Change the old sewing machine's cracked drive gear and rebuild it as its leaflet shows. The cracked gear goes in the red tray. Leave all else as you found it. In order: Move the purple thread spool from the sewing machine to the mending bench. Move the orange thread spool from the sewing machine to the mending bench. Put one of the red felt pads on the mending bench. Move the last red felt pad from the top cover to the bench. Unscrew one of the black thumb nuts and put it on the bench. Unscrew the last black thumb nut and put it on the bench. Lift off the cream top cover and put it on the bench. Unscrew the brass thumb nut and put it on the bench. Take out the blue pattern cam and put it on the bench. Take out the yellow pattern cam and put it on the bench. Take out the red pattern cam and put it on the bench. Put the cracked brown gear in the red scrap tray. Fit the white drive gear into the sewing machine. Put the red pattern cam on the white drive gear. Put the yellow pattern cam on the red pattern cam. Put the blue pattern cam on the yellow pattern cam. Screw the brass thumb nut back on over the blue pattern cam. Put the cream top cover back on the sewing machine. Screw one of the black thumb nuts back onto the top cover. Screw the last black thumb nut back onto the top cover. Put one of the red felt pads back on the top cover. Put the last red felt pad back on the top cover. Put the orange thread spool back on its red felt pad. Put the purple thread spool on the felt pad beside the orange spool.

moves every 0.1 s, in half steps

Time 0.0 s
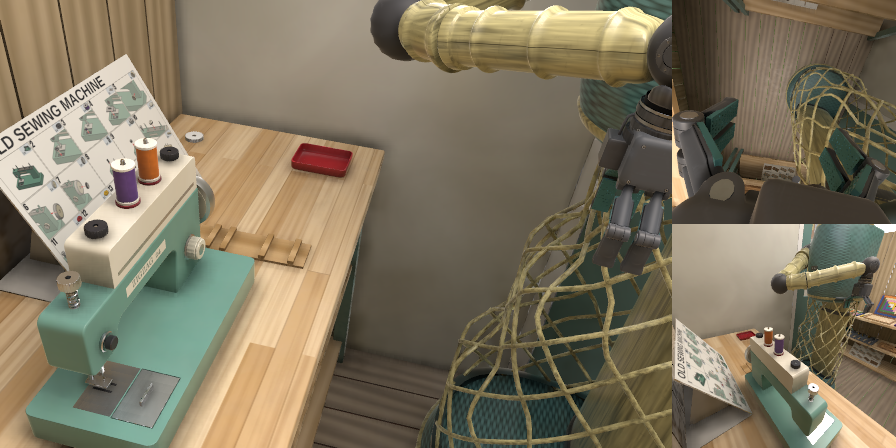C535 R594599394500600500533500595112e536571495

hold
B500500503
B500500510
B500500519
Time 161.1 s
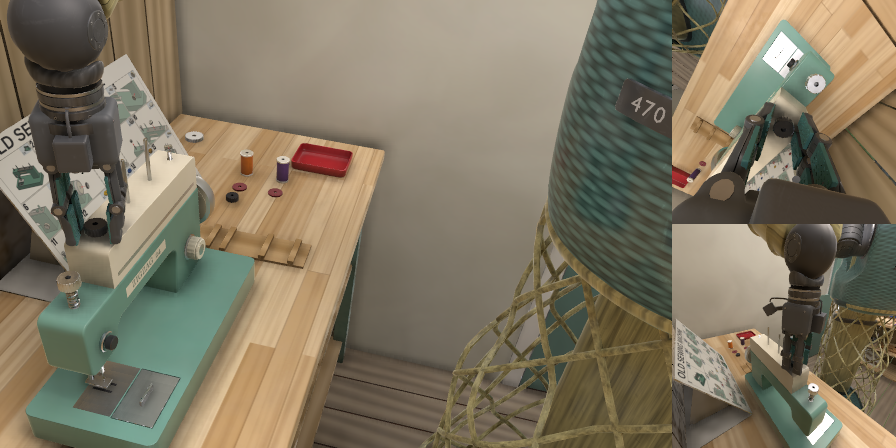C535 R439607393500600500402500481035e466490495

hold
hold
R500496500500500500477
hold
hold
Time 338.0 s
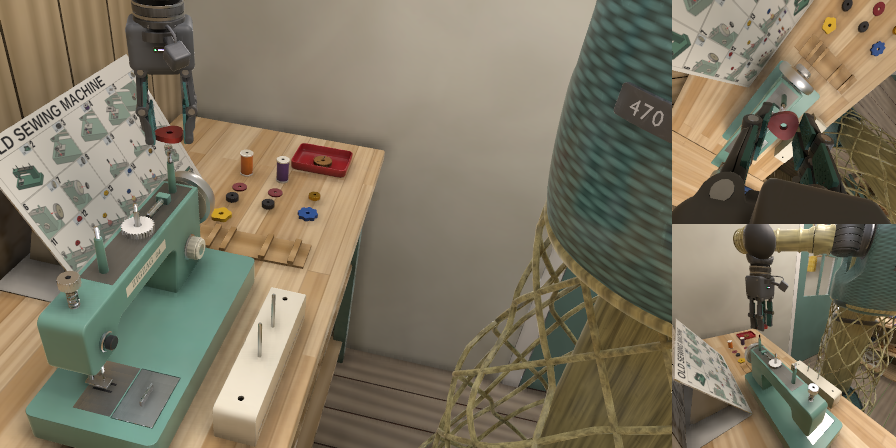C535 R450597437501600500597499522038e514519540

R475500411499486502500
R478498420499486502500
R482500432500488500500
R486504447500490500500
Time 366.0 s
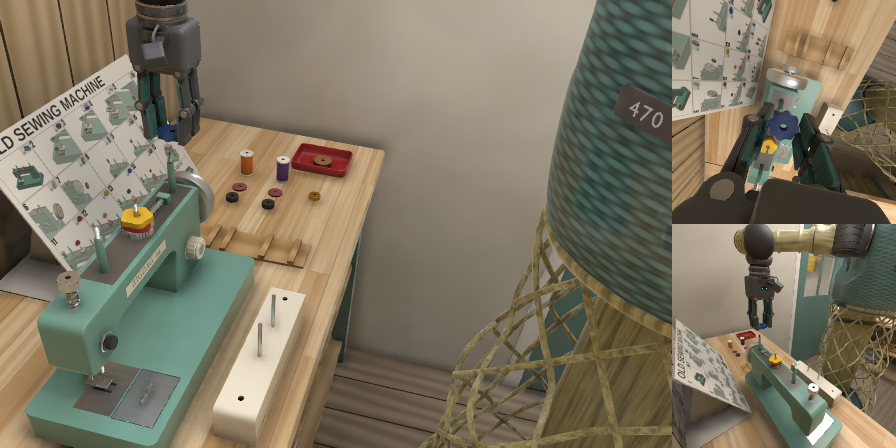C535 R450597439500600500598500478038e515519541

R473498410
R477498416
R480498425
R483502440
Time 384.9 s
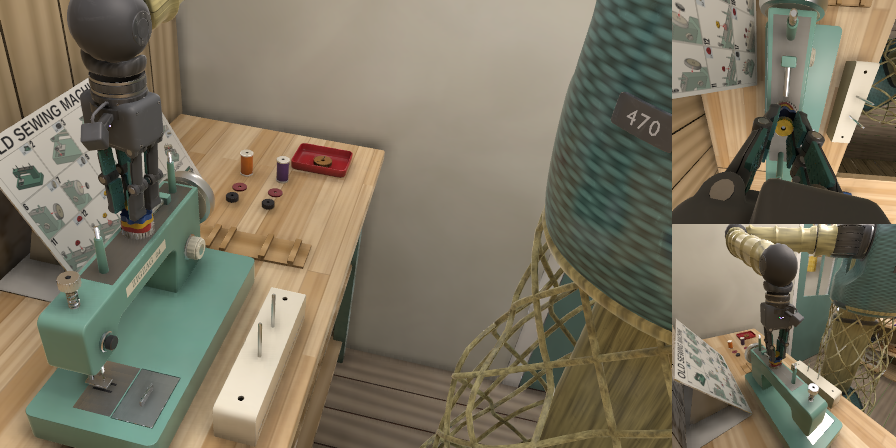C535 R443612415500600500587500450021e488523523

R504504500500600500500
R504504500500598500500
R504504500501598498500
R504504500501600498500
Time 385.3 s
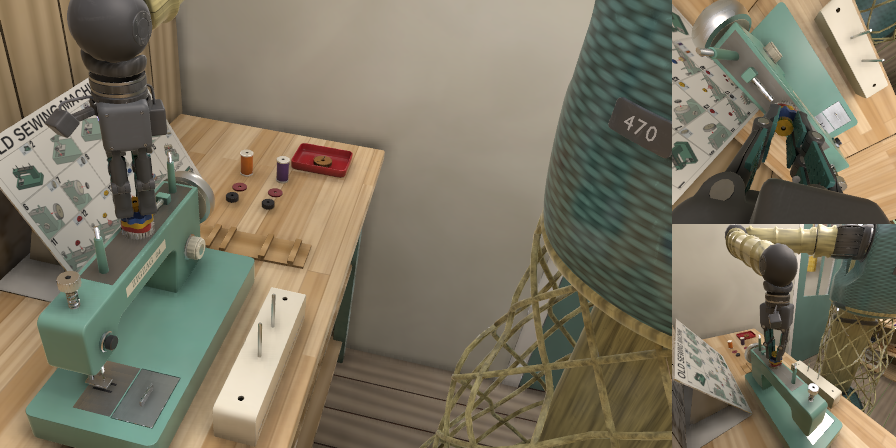C535 R443612415500600500529500404021e488523523

R504504500500600500500
R504504500500600500500
R504504500501598498500e503508499
R504504500501598498500
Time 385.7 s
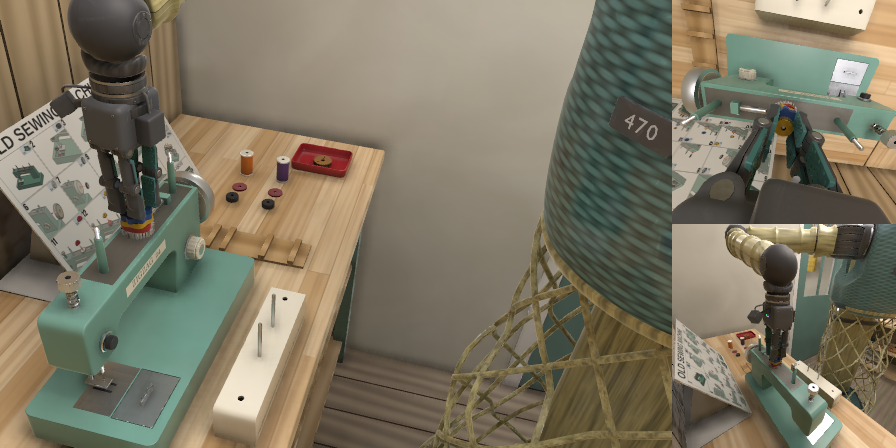C535 R443612415500600500459500409021e488523523

R504504500500610500500
R504504500500606500500
R504504500501600498500
R504504500501598498500
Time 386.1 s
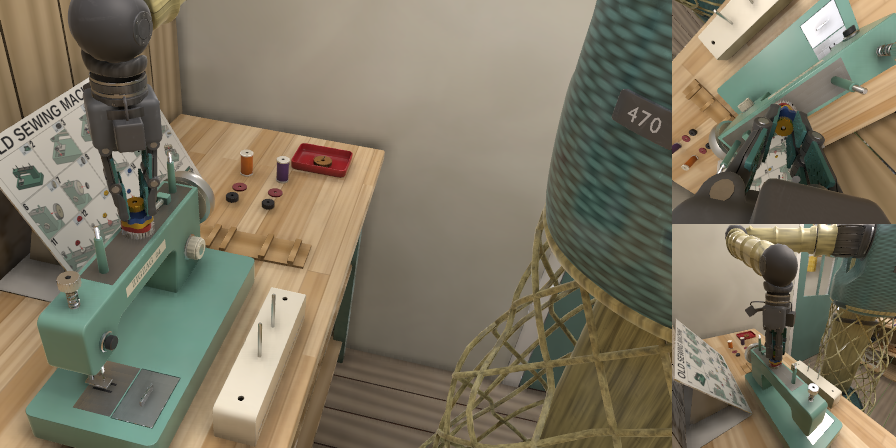C535 R443612415500600500406500466021e488524523

R504504500501572498500
R504504500501532498500
hold
hold
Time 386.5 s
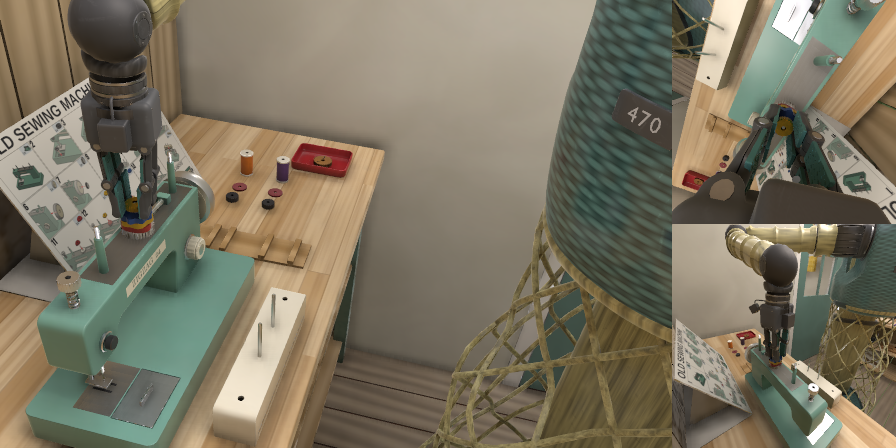C535 R443612415500600500400500498021e488524523

R504498500e498490499
R504494500
R504492500
hold
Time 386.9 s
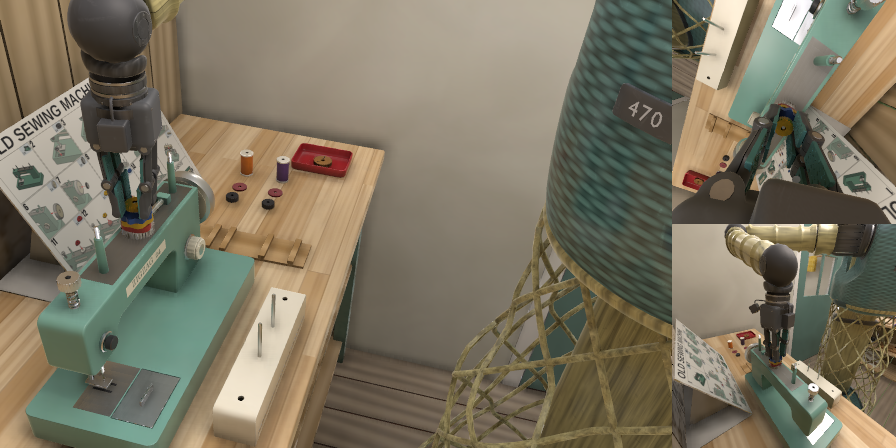C535 R443612415500600500400500498021e488522523

hold
R504494500
R504498500500500500514
hold
hold
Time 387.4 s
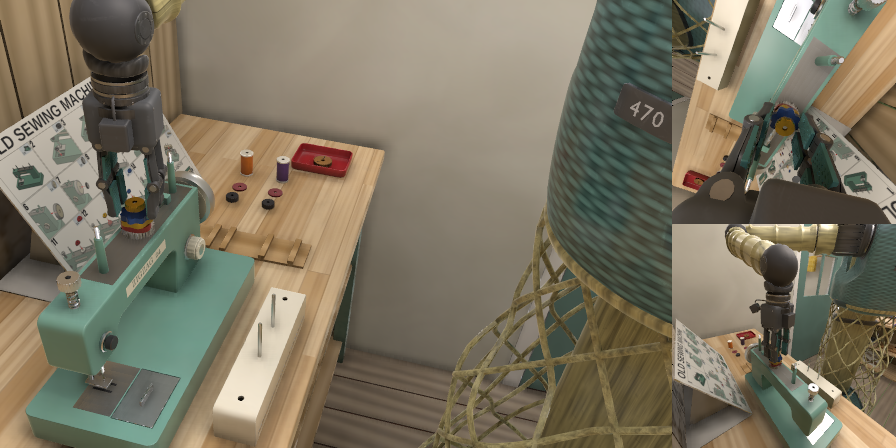C535 R444612416500600500400500498034e488522523

hold
R499500497501494498500
R501500498500458500500
R501500498500422500500
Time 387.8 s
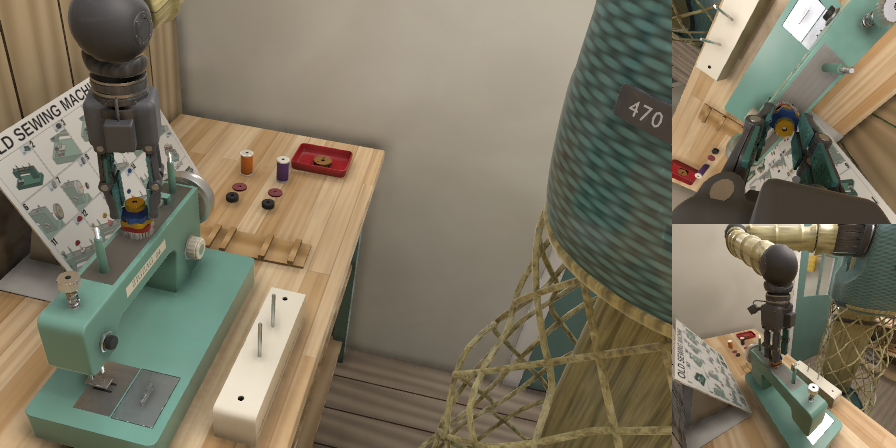C535 R444612415500600500403500476035e488522523

R500498500500406500500
R500498500500402500500
R500500500500402500500
R501500498500402500500
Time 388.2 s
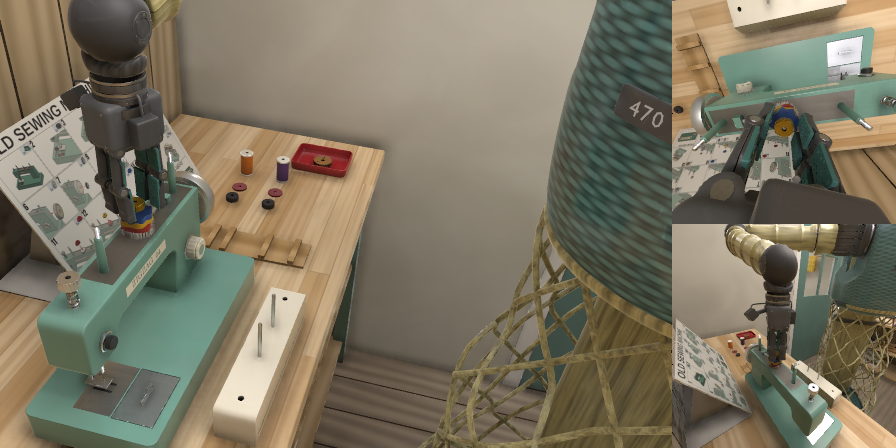C535 R444612415500600500446500416035e487521522

R501500498500402500500e502504501
R501498498500402500500
R502500501500402500500
R500498500500402500500
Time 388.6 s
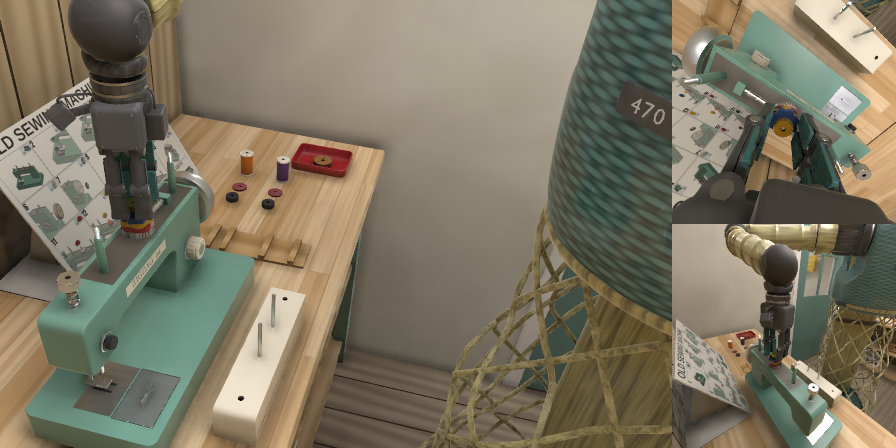C535 R444612416500600500518500402035e487521522

R500498500500402500500
R501498498500402500500
R503500499500404500500e502504501
R501500498500402500500
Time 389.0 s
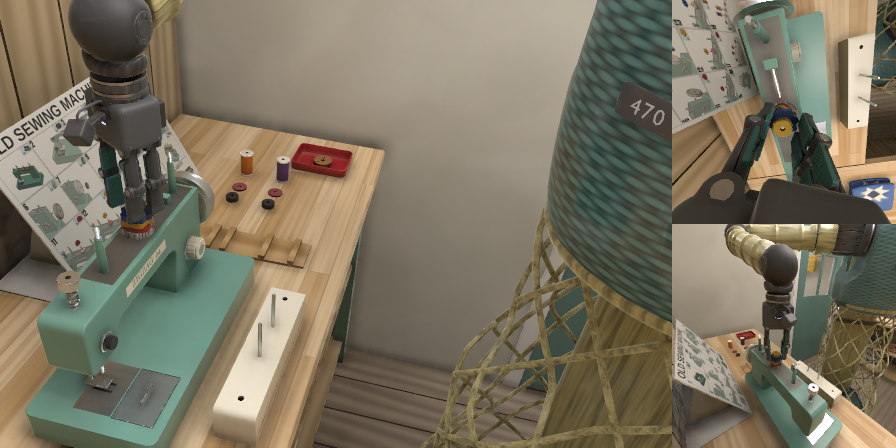C535 R444612415500600500580500441035e487521522

R500500500501402498500
R501498498501402498500
R501498498500402500500
R501498498498404499500
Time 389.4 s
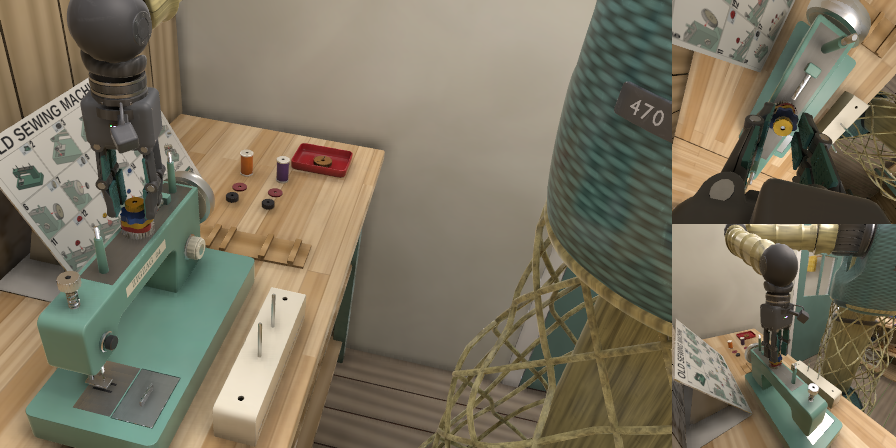C535 R444612415500600500599500512035e487521522

R502498501500402500500e502504501
R500500500500402500500
R501500498500402500500
R501498498500402500500
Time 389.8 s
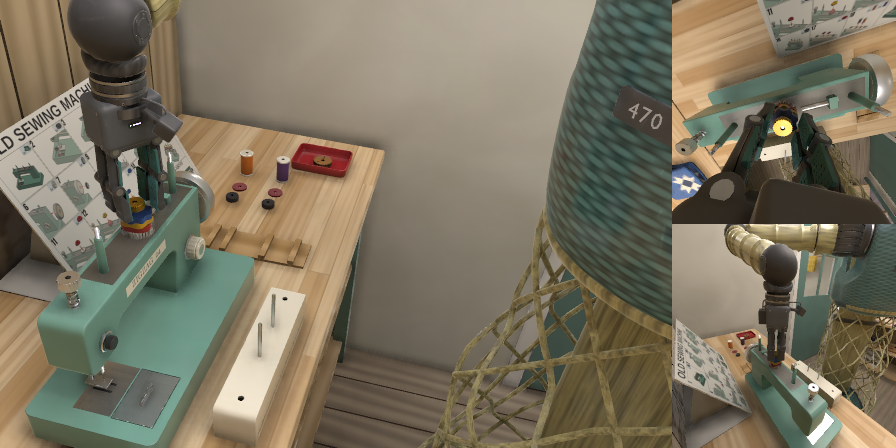C535 R444612415500600500564500577035e487521522

R501500498500402500500
R501500498500402500500
R501498498500402500500
R500498500500402500500e502504501
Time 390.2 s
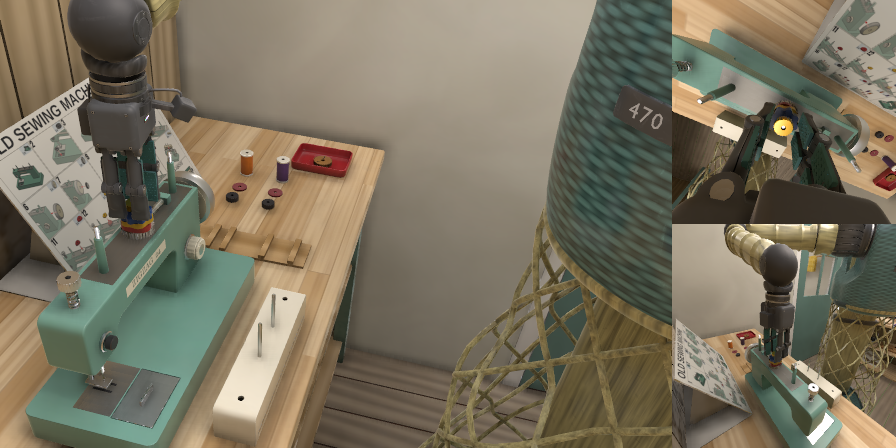C535 R444612415500600500494500600035e487520522

R502500501500404500500
R503500499501402498500
R501498498500404500500
R501498498500428500500
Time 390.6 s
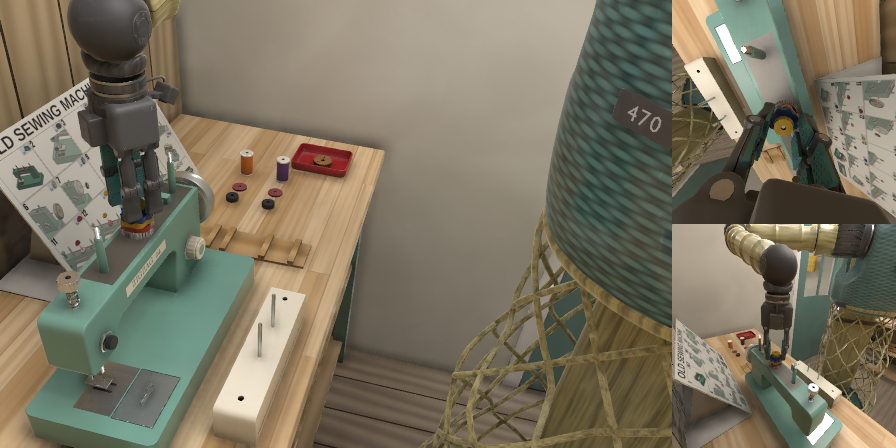C535 R444612416500600500429500571035e487520522

R501498498500468500500
hold
hold
R503500499500500500477
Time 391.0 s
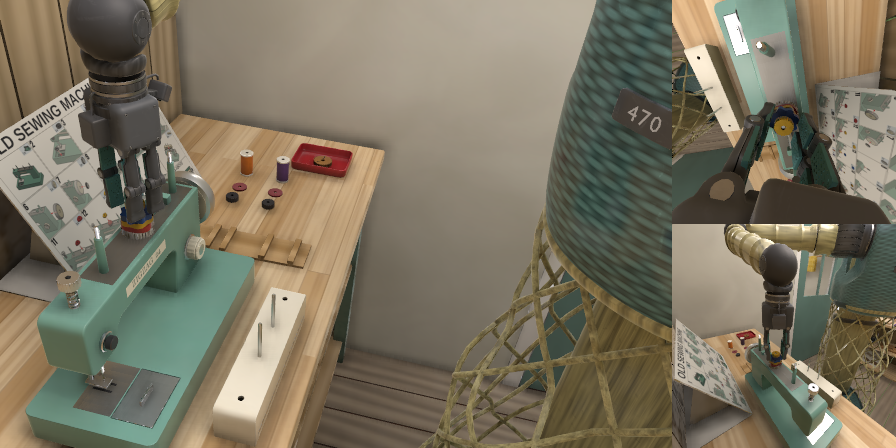C535 R444612415500600500424500565035e487520522

hold
hold
hold
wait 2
R503500499
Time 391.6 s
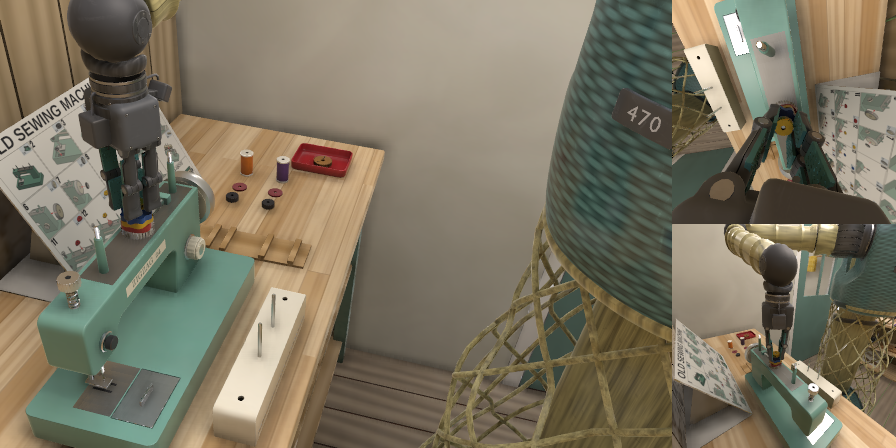C535 R444612415500600500424500565021e487520522

R503502499500508500500
R503502499500542500500
R503502499500580500500
R503502499500596500500
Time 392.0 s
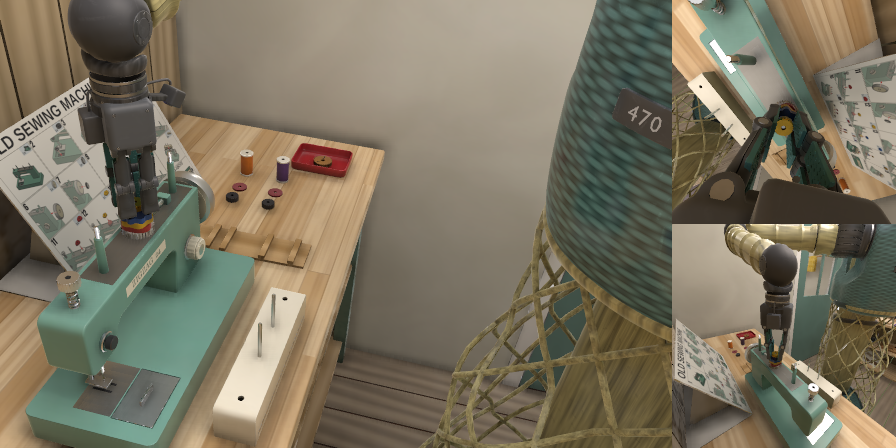C535 R444612415500600500456500590021e487520522

R503502499500600500500
R503502499500600500500
R503502499501598498500
R503502499501600498500e500508500
